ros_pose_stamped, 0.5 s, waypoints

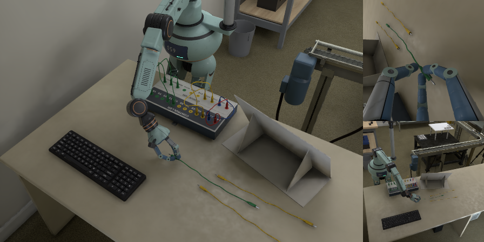R 629 367 47, 0 70 -71, -1 -71 -70, 12, tips 0 -21 147, 9 2 142, -12 3 144. Base. Camera 1336 882 1147, -58 -39 -71, -56 83 0
pose: {position: {x: 0.6292, y: 0.3674, z: 0.0474}, orientation: {x: -0.926, y: 0.006, z: 0.000, w: 0.379}}
gripper: {position: 0.0120}
thumb: {thumb_x: 0.0000, thumb_y: -0.0209, thumb_z: 0.1468}
index: {index_x: 0.0091, index_y: 0.0016, index_z: 0.1423}
middle: {middle_x: -0.0116, middle_y: 0.0026, middle_z: 0.1442}
base: {forward: 0.0000, left: 0.0000, turn_left: 0.000}

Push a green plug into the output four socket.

pose: {position: {x: 0.5853, y: 0.2535, z: 0.0574}, orientation: {x: -0.926, y: 0.042, z: -0.012, w: 0.376}}
gripper: {position: 0.0002}
thumb: {thumb_x: 0.0000, thumb_y: -0.0204, thumb_z: 0.1461}
index: {index_x: -0.0056, index_y: -0.0020, index_z: 0.1351}
middle: {middle_x: 0.0041, middle_y: -0.0014, middle_z: 0.1371}
base: {forward: 0.0000, left: 0.0004, turn_left: 0.000}
